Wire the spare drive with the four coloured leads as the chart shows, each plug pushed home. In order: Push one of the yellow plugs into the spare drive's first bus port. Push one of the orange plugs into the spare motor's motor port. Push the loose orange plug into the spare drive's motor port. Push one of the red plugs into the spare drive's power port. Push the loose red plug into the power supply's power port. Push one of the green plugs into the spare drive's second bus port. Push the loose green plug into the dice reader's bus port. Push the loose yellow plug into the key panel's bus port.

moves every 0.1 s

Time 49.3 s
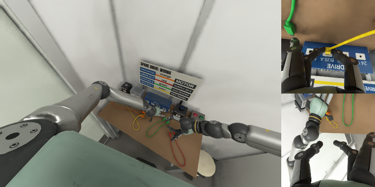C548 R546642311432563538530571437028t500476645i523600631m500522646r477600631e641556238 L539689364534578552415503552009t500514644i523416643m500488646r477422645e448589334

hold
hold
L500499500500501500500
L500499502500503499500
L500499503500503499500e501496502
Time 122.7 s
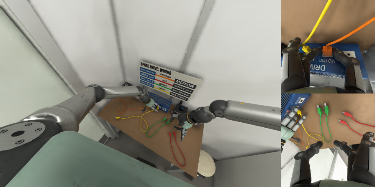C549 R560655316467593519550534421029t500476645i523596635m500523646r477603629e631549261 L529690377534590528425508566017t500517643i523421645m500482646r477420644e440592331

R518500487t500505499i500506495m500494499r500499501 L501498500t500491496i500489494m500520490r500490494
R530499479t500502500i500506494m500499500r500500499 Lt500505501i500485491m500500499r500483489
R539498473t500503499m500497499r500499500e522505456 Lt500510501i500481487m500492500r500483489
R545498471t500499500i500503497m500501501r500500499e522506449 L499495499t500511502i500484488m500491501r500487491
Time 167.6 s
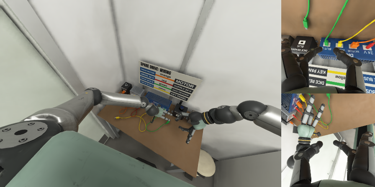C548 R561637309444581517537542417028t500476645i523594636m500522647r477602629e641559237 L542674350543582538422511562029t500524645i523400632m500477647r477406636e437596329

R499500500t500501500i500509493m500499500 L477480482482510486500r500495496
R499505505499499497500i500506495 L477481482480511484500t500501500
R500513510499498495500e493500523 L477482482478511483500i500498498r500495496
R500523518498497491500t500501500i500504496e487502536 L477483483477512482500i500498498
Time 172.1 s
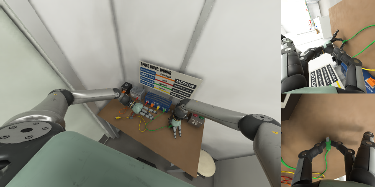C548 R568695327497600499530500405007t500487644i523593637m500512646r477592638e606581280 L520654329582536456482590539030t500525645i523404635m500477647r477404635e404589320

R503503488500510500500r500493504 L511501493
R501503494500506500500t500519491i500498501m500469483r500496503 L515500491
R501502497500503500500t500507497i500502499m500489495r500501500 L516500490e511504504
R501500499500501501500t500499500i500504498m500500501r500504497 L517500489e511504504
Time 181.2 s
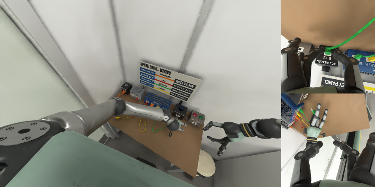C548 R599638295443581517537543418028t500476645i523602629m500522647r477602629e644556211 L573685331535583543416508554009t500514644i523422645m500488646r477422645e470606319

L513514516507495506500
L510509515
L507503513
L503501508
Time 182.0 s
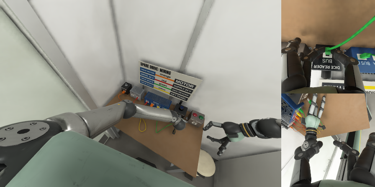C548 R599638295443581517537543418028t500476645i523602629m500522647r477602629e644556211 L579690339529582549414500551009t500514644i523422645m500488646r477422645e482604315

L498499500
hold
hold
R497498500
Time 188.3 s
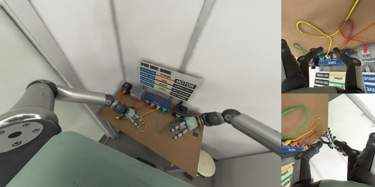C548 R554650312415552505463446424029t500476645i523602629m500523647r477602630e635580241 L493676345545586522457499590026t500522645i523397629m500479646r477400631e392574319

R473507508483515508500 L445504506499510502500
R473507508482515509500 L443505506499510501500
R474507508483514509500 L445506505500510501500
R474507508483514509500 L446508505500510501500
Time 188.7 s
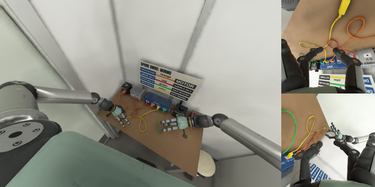C548 R541653317410541513458421455029t500476645i523602629m500523647r477602630e631590241 L465679348547587514474499596026t500522645i523397629m500479646r477400631e381567309

R476507508484514508500 L451510504499509501500e492491492
R480506507487512507500 L459512503499508502500
R486504505491508505500 L474511503500505501500
R492503502494505503500 L485511500500503501500
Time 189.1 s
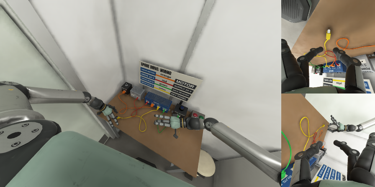C548 R532656320409535521461410480029t500476645i523602629m500523647r477602630e626599241 L448684350547588507485500599026t500522645i523397629m500479646r477400631e379565306

R496501500 L494507499
R499499499500501500500
hold
R501499498500500500500
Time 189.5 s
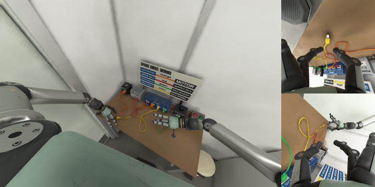C548 R530656321409535522461409483029t500476645i523602629m500523647r477602630e625600240 L446686350546588507486500599026t500522645i523397629m500479646r477400631e379565307

hold
hold
R501499498 L501499499
R502499498 L503499499
R502500498
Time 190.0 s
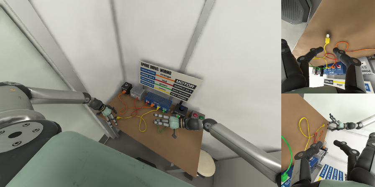C548 R531656321409535522461409483029t500476645i523602629m500523647r477602630e625599240 L446686350546589507486500599026t500522645i523397629m500479646r477400631e379565307

hold
hold
L501511497
L501522496
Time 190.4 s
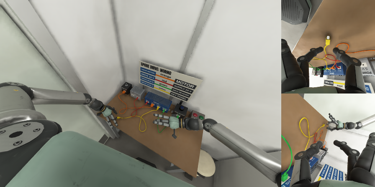C548 R531657321409535522461409483029t500476645i523602629m500523647r477602630e625599240 L447690349546589507486500599026t500522645i523397629m500479646r477400631e380567308

R501499499 L502523496
L501518498t500499500m500501500r500497498
L500511499t500495500m500504500
L500505499
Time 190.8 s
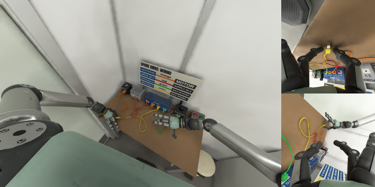C548 R531657321409535522461409483029t500476645i523602629m500523647r477602630e625599240 L447697349546588507486500599024t500521645i523397629m500480646r477399630e383571310

L500502498500499500500m500504500
L500500498t500495500m500504500
Lm500504500
Lt500495500m500504500
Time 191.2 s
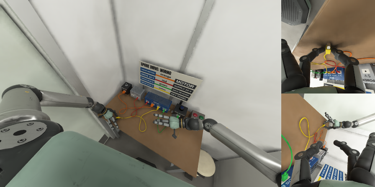C548 R531657321409535522461409483029t500476645i523602629m500523647r477602630e625599240 L447697349546588507486499599014t500516645i523397629m500485646r477398629e383572310

Lt500495500m500504500
Lt500495500m500504500
Lt500495498i500501501m500508497r500501501
Lt500485493i500503503m500523488r500505504
L500500498t500476486i500506505m500536477r500506505
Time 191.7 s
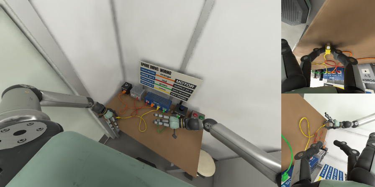C548 R531657321409535522461409483029t500476645i523602629m500523647r477602630e625599240 L447697349546588507486499599009t500514645i523399630m500488646r477400631e383572310

L500496498t500475485i500507506m500537475r500506505
L500490499t500477488i500507505m500535479r500506505
L501481499t500483492i500506505m500528485r500506505
L503474498t500490496i500507505m500519492r500507505
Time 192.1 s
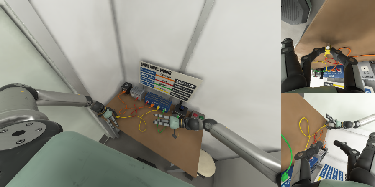C548 R531657321409535522461409483029t500476645i523602629m500523647r477602630e625599240 L447692349546588507485500599008t500513644i523407637m500487646r477406637e382569308

L513469494i500507504r500507504
L524469490501501500500i500506504r500506504
L533473488502506499500i500505503r500506504
L538477487504511498500i500506503r500507504
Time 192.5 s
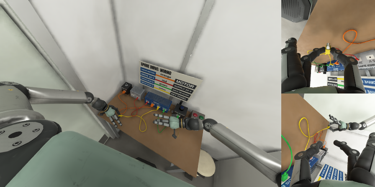C548 R531657321409535522461409483029t500476645i523602629m500523647r477602630e625599240 L458680345547588506492497600008t500513644i523414641m500487646r477414642e379565307

L540481487506519496500i500504502r500503502
L539483487508525495500e511501514
L541484486510529494500i500503501r500501500e514501517
L542485486511530494500r500499499
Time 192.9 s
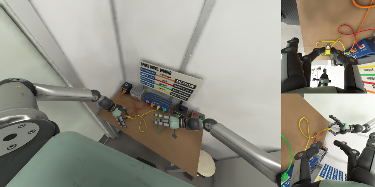C548 R531656321409535522461409483029t500476645i523602629m500523647r477602630e625599240 L474673340554584500523486596008t500513644i523418643m500487646r477416643e383565312

L542487485511531494500t500486494i500503501m500523489r500499499
L543487485511531493500t500488495i500503501m500521490r500502501
L542486486511531493500
L540486487511530494500t500489495m500520491
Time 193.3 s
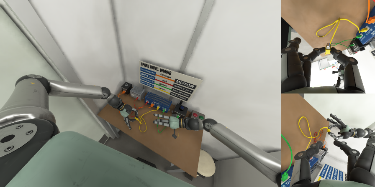C548 R531657321409535522461409483029t500476645i523602629m500523647r477602630e625599240 L492667334559580487561467572008t500513644i523422645m500487646r477418644e391567320

L536488488510527495500t500488495m500521490e528500523
R497500499 L531491490508523495500t500485493m500525487e527498521
R481506503 L522494492506517496500t500489495i500501501m500519491r500501500
R466512507 L514496494504511498500
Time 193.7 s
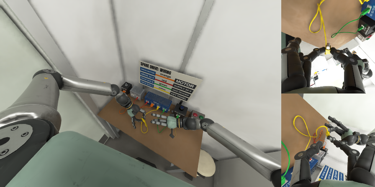C548 R527657321409535522461409483029t500476645i523602629m500523647r477602630e623601242 L505663330558578476579454542008t500513644i523422645m500487646r477420644e401567328

R473509505 L506498497502505499500r500501500
Lr500502501
hold
L501499498500500500500
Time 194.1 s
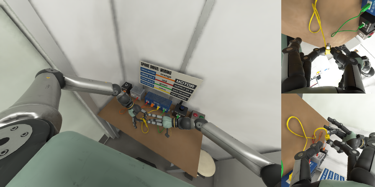C548 R521660323409535522461409483029t500476645i523602629m500523647r477602630e620604244 L507663329557578475580453537008t500513644i523423646m500487646r477422645e404567329

R501500498
hold
hold
R499500499 L499499499
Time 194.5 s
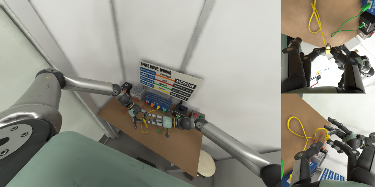C548 R521660323409535522461409483029t500476645i523602629m500523647r477602630e620604244 L507663329557578475580453537008t500513644i523423646m500487646r477422645e404567329

hold
hold
hold
R490501502501496496500e495495516
R481504505502493493500
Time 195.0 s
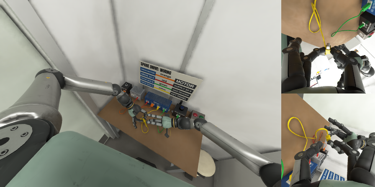C548 R519661323409537520460410481029t500476645i523602629m500523647r477602630e619603247 L507663329557578475580453537008t500513644i523423646m500487646r477422645e403567329

R480505506502495495500
R484505503t500502500m500498500
R491503500t500505500m500495500
R495502498
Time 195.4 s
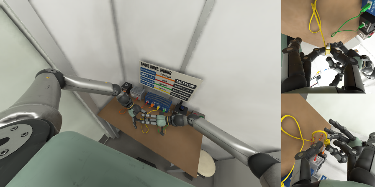C549 R512663325410540516457413478026t500477645i523602629m500521647r477602630e615604252 L507663329557578474580453537008t500513644i523423646m500487646r477422645e404567329

Rt500505500m500495500
R500500499t500505500m500495500
Rt500505500m500495500
Rt500505500m500495500
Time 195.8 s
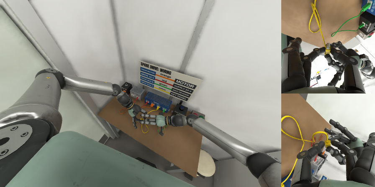C548 R512664325410540517457413478015t500482645i523602629m500515647r477602630e614605253 L507663329557578475580453537008t500513644i523423646m500487646r477422645e404567329

Rt500499500m500495500
Rt500501499m500498499
Rt500512495i500497502m500484492r500499501
Rt500523489i500494505m500471483r500496504
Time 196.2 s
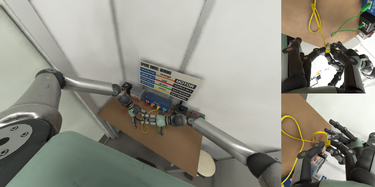C548 R512664325410540517457413478012t500483645i523601630m500513646r477602630e614605253 L507663329557578475580453537008t500513644i523423646m500487646r477422645e404567329

Rt500529485i500494505m500463476r500493506
Ri500494505r500493506
Rt500526486i500494505r500493505
R500497499i500493505r500493505
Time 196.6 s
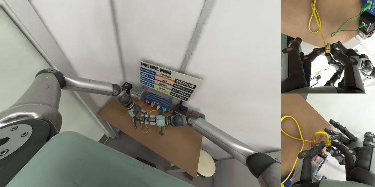C548 R512664325410540517457413478009t500485644i523595636m500512646r477595636e614605253 L507663329557578475580453537008t500513644i523423646m500487646r477422645e404567329

Ri500493504
R501498499i500493504r500493504 Lt500488495i500499499m500521490
Ri500493504 Lt500485493m500525487
Ri500493504r500495503 Lt500482492m500529484
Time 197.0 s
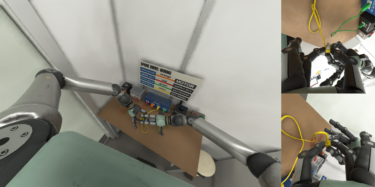C548 R512663325410540517457413478009t500485644i523586641m500512646r477587641e614604253 L507663329558578475580453537008t500514644i523423645m500488646r477422645e404567329

R500498498i500493504r500494503 Lt500491496m500515493
R500496498 L500498498t500501500i500501501m500499500
L500497498i500501501
Rr500496502 L501498499t500501500m500499500
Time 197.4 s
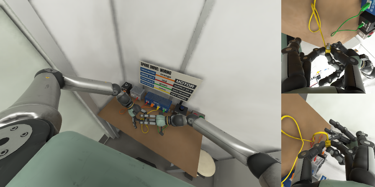C548 R512663325410540517457413478009t500485644i523580644m500512646r477582643e614604253 L507662329558578475580453537010t500515644i523422645m500487646r477422645e403566329

R501498499 L500498499t500501500m500499500
R502498498 L498496500t500501500
R505498497 L493491502t500505500i500498499m500495500r500498499
R510497496 L489484503t500508500i500487493m500493500r500487493
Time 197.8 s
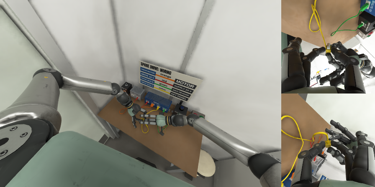C548 R512662325410540516457413478009t500485644i523579645m500512646r477579645e615604252 L506660329557578475580453537015t500517645i523423646m500485646r477422645e402565328

R522497494500501498500 L482478507t500509500i500484491r500482489
R539501491500504494500 L474473511t500505500i500484490r500482488
R551505488500509489500 L470473512t500502500i500487491r500488491
R552507486500514484500 L473478510i500489492r500491493
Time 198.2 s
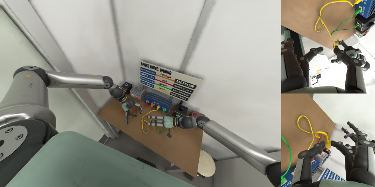C549 R528663321415549522447417482009t500485644i523579645m500512646r477579645e624599243 L495650334557578475580453537028t500524645i523406636m500479646r477403634e393559322

R554509487500517480500 L477484508i500492494m500499500
R553512488500518478500e521481470 L484491505
R551512490500518478500e516483475 L491496503
R551512490500519477500e512486478 L496499502
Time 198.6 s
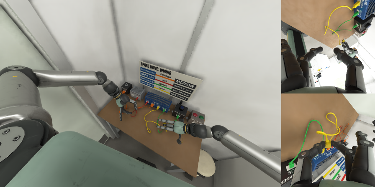C548 R552669317444572542421438500009t500485644i523579645m500512646r477579645e633591230 L488645337557578475580453537029t500524645i523398630m500478646r477398630e388556319

R551513491500519477500
R552514491500519477500
R553514493500519477500
R551514496500519477500
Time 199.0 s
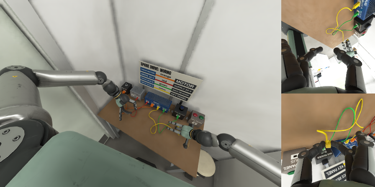C548 R572674314480583551409465522009t500485644i523579645m500512646r477578645e636589222 L487646338557578475580453537029t500524645i523398630m500478646r477398630e388556319

R551516498500518478500 L500499499
R548518499500516481500
R546520503500513485500e496506508
R545523510500509489500
